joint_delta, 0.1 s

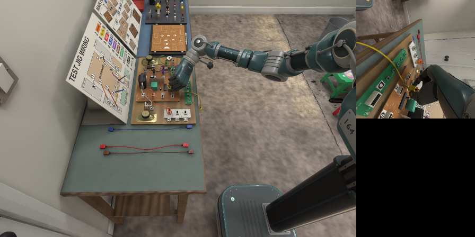R joints 1 40 21 68 -89 76 38, 486 -461 836, 70 -2 -71, 4 100 1, 4, tips 16 33 125, 16 59 125, 7 45 63, -10 43 56, -22 42 51. Torso joints 778. Base. Camera 478 207 1550, -3 -57 -82, -100 3 1

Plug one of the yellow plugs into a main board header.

R514503493483499501493496t502516495i502486495m500500500r500499500l501500500
